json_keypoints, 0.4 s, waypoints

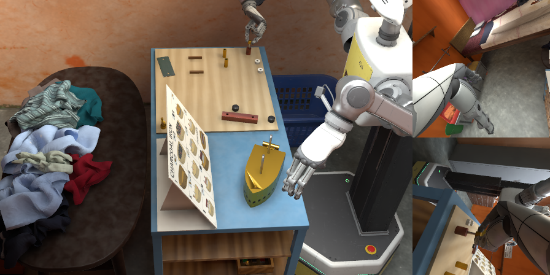R 403 -520 75, 44 74 -50, -85 53 4, 2, tips 16 37 134, 17 63 135, 7 47 70, -11 45 62. L 460 601 468, 0 0 -100, -77 -64 0, 104, tips 9 10 133, 25 -112 135, 7 -113 135, -11 -113 131. Base. Camera 797 1433 1446, -8 -70 -71, -100 8 3
{"right": {"points": [349.8, -608.6, 135.6, 412.0, -525.4, 74.5, 393.4, -513.7, 75.5], "thumb": [16.3, 36.9, 133.8], "index": [17.0, 63.1, 135.4], "middle": [7.4, 47.1, 70.3], "ring": [-11.1, 45.3, 61.6]}, "left": {"points": [460.4, 600.9, 587.6, 412.4, 561.6, 467.7, 507.6, 640.7, 467.5], "thumb": [8.8, 9.9, 133.1], "index": [24.9, -112.5, 134.8], "middle": [6.5, -112.6, 135.3], "ring": [-11.3, -113.2, 131.3]}, "base": [0.0, 0.0, 0.000]}

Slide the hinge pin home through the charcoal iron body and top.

{"right": {"points": [349.7, -608.9, 149.0, 411.3, -524.9, 88.5, 394.2, -514.1, 89.5], "thumb": [17.3, 50.6, 129.8], "index": [19.1, 49.9, 131.0], "middle": [7.4, 48.5, 67.3], "ring": [-11.0, 45.7, 60.6]}, "left": {"points": [461.1, 600.8, 587.4, 413.1, 561.4, 467.6, 508.2, 640.5, 467.3]}, "base": [1.0, -0.3, 0.001]}
